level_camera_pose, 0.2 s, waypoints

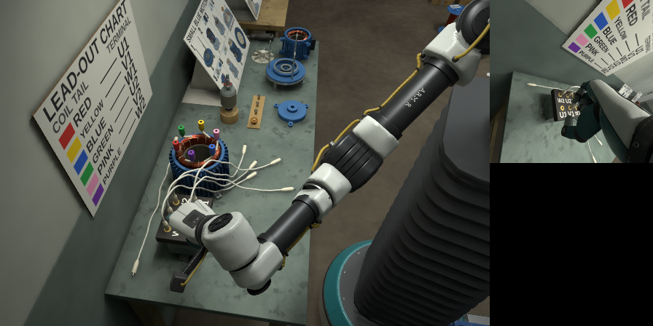R -118 711 386, -3 98 21, -74 -16 65, 16, tips 17 25 107, 17 69 108, 6 44 74, -10 40 66, -21 39 60. Base. Camera 911, 0 77 64, 100 0 0
R471678347497598521426484565016t500500500i500500500m500500500r500500500l500500500 B500500500

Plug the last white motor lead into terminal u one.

R469677346496599509433490574016i500499500
